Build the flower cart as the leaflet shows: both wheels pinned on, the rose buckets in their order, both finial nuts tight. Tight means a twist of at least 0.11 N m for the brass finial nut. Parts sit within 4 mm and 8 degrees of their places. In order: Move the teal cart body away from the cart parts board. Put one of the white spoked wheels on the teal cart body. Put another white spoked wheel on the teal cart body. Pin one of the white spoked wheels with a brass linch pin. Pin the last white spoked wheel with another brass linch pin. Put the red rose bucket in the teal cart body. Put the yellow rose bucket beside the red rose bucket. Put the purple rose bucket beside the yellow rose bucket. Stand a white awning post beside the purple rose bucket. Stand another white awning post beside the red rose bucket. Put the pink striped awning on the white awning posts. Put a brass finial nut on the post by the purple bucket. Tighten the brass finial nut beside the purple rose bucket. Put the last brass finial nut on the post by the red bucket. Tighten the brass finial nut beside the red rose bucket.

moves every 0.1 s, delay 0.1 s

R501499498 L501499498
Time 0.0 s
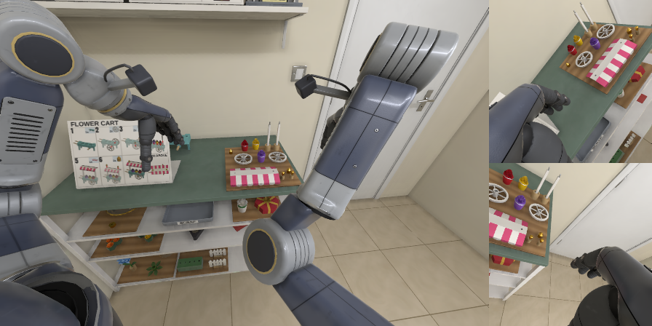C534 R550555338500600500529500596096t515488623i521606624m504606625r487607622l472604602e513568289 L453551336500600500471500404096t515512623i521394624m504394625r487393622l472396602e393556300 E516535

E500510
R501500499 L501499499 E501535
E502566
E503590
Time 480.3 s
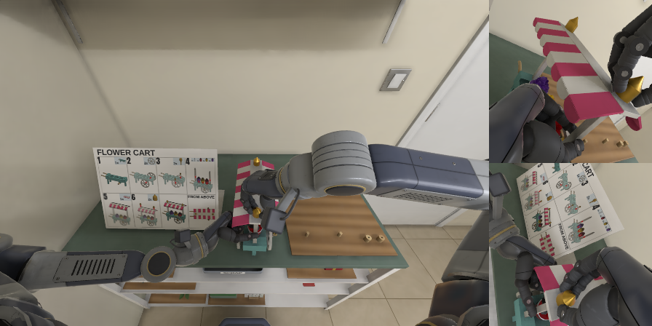C541 R507588308501600500429500571012t514533624i524560625m506559625r490543556l478542551e604547293 L506612308596526492491500400000t516465624i516445626m507455563r490457556l478458551e382580275 E500541

R499500500500519500500e484494513
R500500499500519500500e482499516
R500500499500518500500
R500500500500518500500
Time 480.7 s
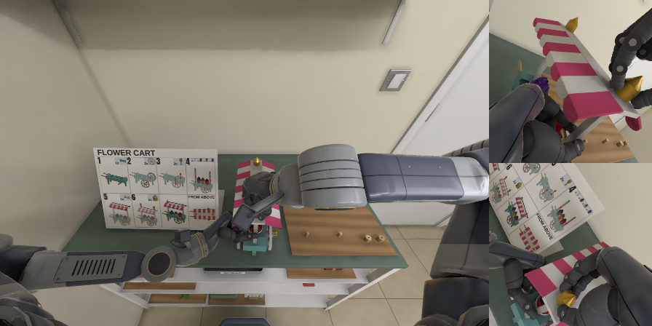C541 R507589308500600500453500588012t514532624i524560625m506559625r490543556l478542551e597546299 L506613308596526492491500400000t516465624i516445626m507455563r490457556l478458551e382580275 E500541

R500500499501519500500t503511497
R500500499501518500500e479491510
R500500499500514499500
R500500500499510499500
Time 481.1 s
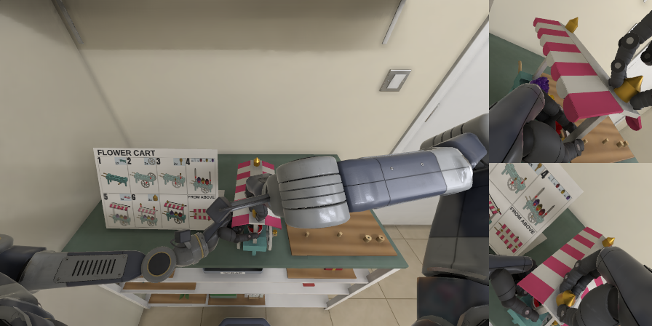C541 R507588308500600501478499597012t514532624i524560625m506559625r490543556l478542551e589540303 L506613308596526492492500400000t516465624i516445626m507455563r490457556l478458551e382580275 E500541

R501500499500506500500
R501500499
R501500499500500500500
hold
Rt502508498i499496499m500497499
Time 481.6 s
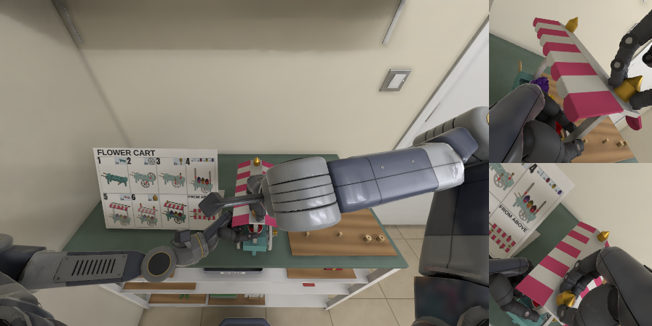C541 R507588308500600500485500599012t515532624i524560625m506559625r490543556l478542551e586539304 L506613308596526492492500400000t516465624i516445626m507455563r490457556l478458551e382580275 E500541

Rt501502500i500499500m500499500
Rt500499500i500501500m500501500
Rt500498500i500502500m500502500 Lt501484494i503518492
Rt500497500i500504500m500504500
R500500499t500496500i500505500m500506500
Rt501491500i500509500m500511500r500498503l500499501
Rr500498506l500498505
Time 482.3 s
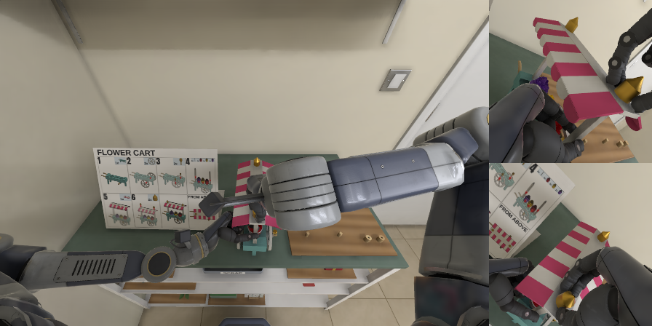C541 R507588308500600500485500599020t514528625i524564625m506563625r490543556l478542551e586539304 L506613308596526492491500400000t516465624i516445626m507455563r490457556l478458551e382580275 E500541

Rt501496500i500505500r500499505l500499504
Rr500500503l501499506
Rr500500502
R501498499r500500502l501499504
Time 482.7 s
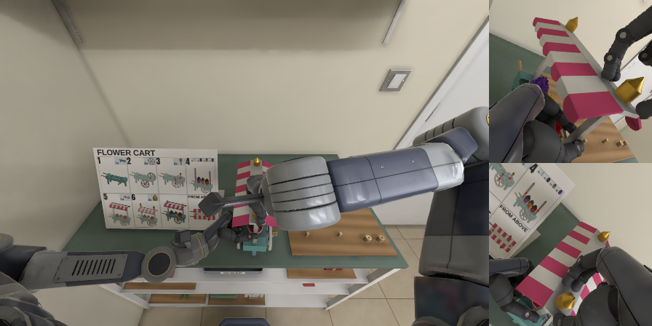C541 R507588308500600500485500599035t515521625i524571625m506572625r490541561l478540556e586539304 L506613308596526492491500400000t516466624i516445626m507455563r490457556l478458551e382580275 E500541

R501497499500498500500r500500502l500500502
R501498499500493500500r500500502
R500499499500485500500r500500502
R500500498500477500500
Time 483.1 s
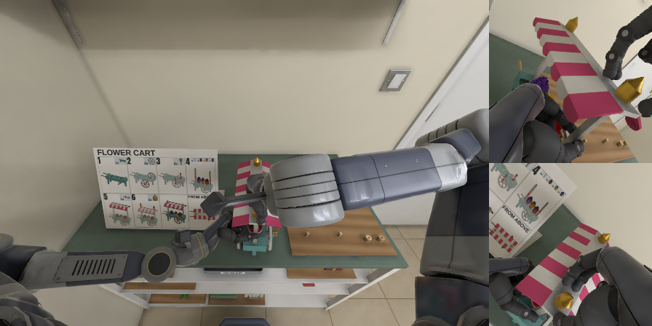C541 R507588308501600500482500598035t515522625i524571625m506572625r490541564l479539559e588540304 L506613308596526492491500400000t516466624i516445626m507455563r490457556l478458551e382580275 E500541

R501500498500471500500r500500501
R501499499500468500500
R500499499500468500500e523532488
R500500499500468500500
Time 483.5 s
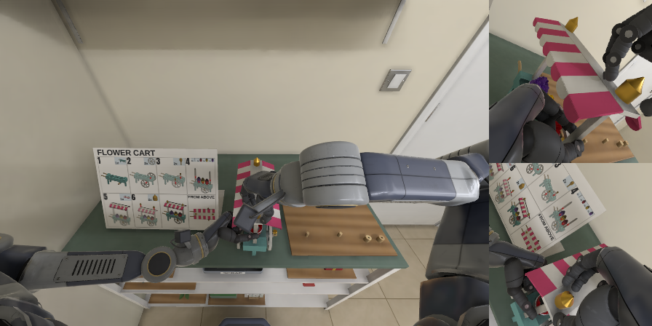C541 R507588308501600500442500581035t515522625i524571625m506572625r490541565l479539559e598552300 L506613308596526492491500400000t516466624i516445626m507455563r490457556l478458551e382580275 E500541

R500500499500468500500
R500500500500468501500
R500500500500469500500e501523499
R500500499500469500500
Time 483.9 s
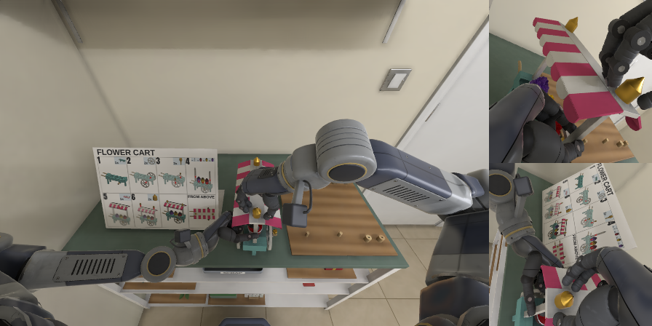C541 R507587308500600500411500545035t515522625i524571625m506572625r490541565l479539559e603565297 L506612308596526492491500400000t516466624i516445626m507455563r490457556l478458551e382579276 E500541

R500500499500468500500
R500500499500468500500
R500499499500468500500e485508510
R500499499500468500500
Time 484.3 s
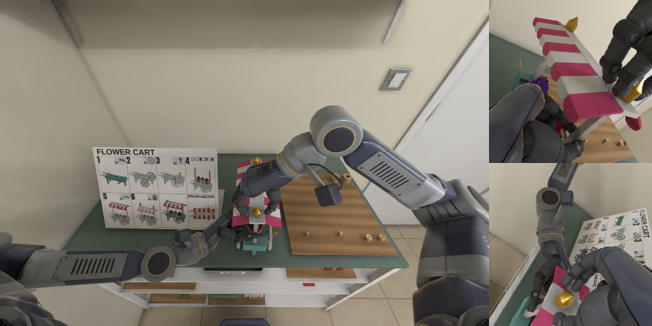C541 R506587308500600500400500498035t515522625i524571625m506572625r490541565l479539559e599572299 L506612308596526492491500400000t516466624i516445626m507455563r490457556l478458551e382579276 E500541

R501500499500468500500
R501500499500468500500
R500500499501468500500e478497514
R500500499501468499500e479491514
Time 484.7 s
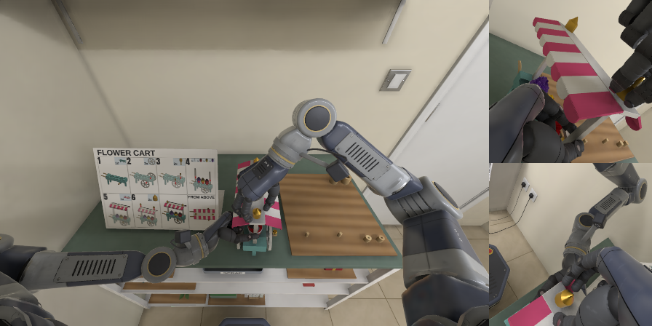C541 R507588308500600499413500451035t515522625i524571625m506572625r490541565l479539559e590575304 L506613308596526492491500400000t516466624i516445626m507455563r490457556l478458551e382580275 E500541

R500500499500470499500e483481512
R500499499500476500500e489478508
R500499499500483500500e495481504
R501501499500492500500e497487502
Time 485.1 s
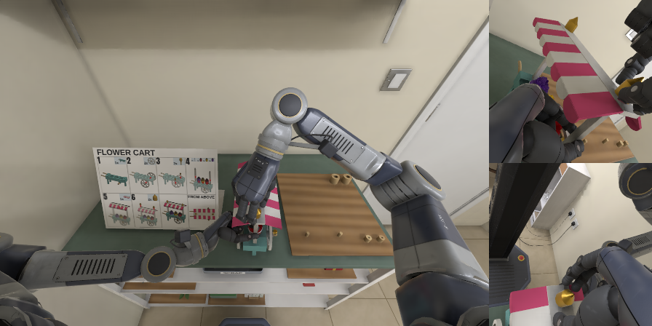C541 R507587308500600500442500418035t515522625i524571625m506572625r490541565l479539559e584568309 L506612308596526492491500400000t516466624i516445626m507455563r490457556l478458551e382580275 E500541

R501502499
Re503496499
hold
hold
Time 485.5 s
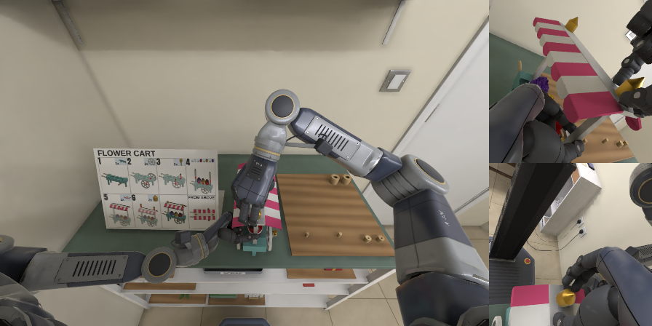C541 R507589308500600500448500414035t515522625i524571625m506572625r490541566l479539559e583565309 L506613308596526492491500400000t516466624i516445626m507455563r490457556l478458551e382580275 E500541

Rt500502500m501499500
R500498498t500506500i500496500m501495500
R499498497m500495500
Rt500505500i500496500m500495500
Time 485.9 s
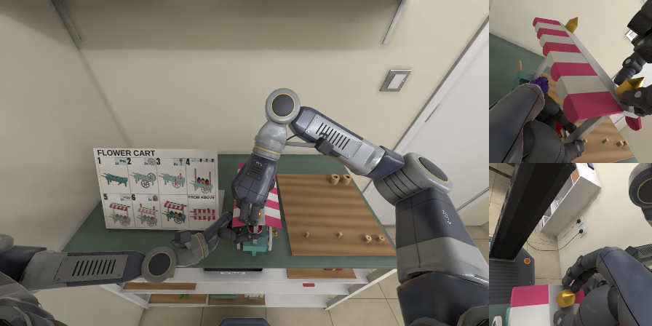C541 R507588308500600500448500415029t515525625i524569625m507569625r490541566l479539559e584564309 L506613308596526492491500400000t516466624i516445626m507455563r490457556l478458551e382580275 E500541

Rt500505500i500495500m500495500
Rt500505500m500495500
Rt499505500i500495500m500495500
Rt499500500i500495500m500495500
